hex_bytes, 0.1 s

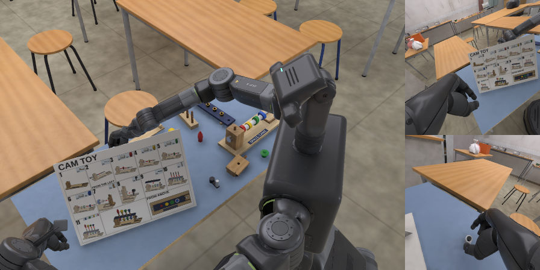R -341 1074 943, -23 91 -33, -82 0 57, 22, tips 15 21 124, 15 72 126, 6 43 74, -10 40 66, -21 39 60. L -348 827 436, 29 94 19, 53 0 -85, 0, tips 15 -38 125, 16 -56 126, 6 -44 74, -10 -40 66, -21 -39 60. Base. Camera 1878, 0 72 70, 100 0 0

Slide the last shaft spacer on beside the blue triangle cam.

7B581B894800800800C43800800800800800800800800800800800800800800800800800800800800800FF3800800800800800800800800800800800800800800800800800800
